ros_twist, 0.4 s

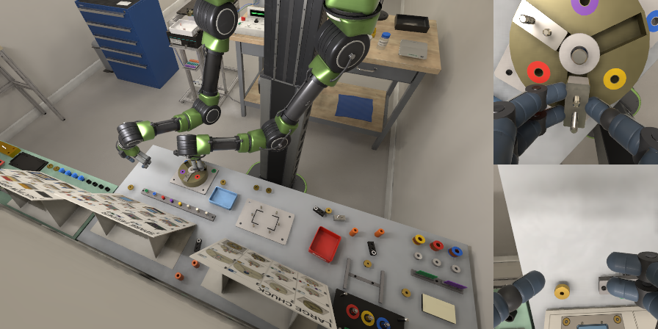R 521 -441 949, -1 0 -100, -17 98 0, 50, tips 0 -34 131, 12 33 132, -12 33 132. L 387 -197 936, 0 0 -100, -79 -62 0, 15, tips 0 16 145, 12 -15 147, -12 -15 146. Base. Camera 798 337 1808, -48 -32 -81, -50 86 -4

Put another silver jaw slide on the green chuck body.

right_twist: {linear: {x: 0.000, y: 0.000, z: 0.000}, angular: {x: 0.00, y: 0.00, z: 0.00}}
right_gripper: {position: 0.050}
right_thumb: {thumb_x: 0.000, thumb_y: 0.000, thumb_z: 0.000}
right_index: {index_x: 0.000, index_y: 0.000, index_z: 0.000}
right_middle: {middle_x: 0.000, middle_y: 0.000, middle_z: 0.000}
left_twist: {linear: {x: 0.001, y: 0.000, z: -0.010}, angular: {x: 0.00, y: 0.00, z: 0.00}}
left_gripper: {position: 0.000}
left_thumb: {thumb_x: 0.000, thumb_y: 0.000, thumb_z: 0.000}
left_index: {index_x: 0.000, index_y: 0.000, index_z: 0.000}
left_middle: {middle_x: 0.000, middle_y: 0.000, middle_z: 0.000}
cmd_vel: {linear: {x: 0.000, y: 0.000}, angular: {z: 0.000}}
